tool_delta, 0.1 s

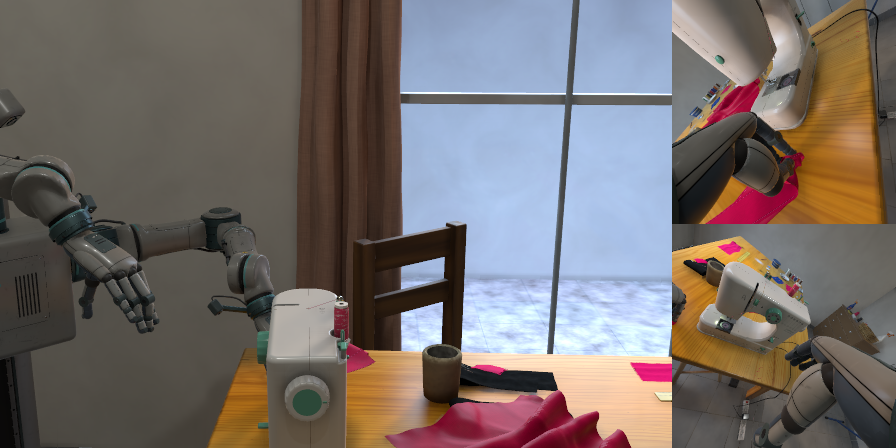R -325 459 1158, 0 100 0, 94 0 -35, 93, tips 15 -10 122, 21 103 119, 4 105 123, -13 105 119, -28 101 98. L -107 703 1422, 2 100 -3, -66 4 75, 0, tips 17 -44 118, 27 -53 121, 4 -49 122, -13 -49 120, -28 -51 106. Camera 1488, 0 26 96, 100 0 0

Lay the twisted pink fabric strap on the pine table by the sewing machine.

R500500500 L499502499500500500526t498523504i495480502m500473502r500476501l499475501
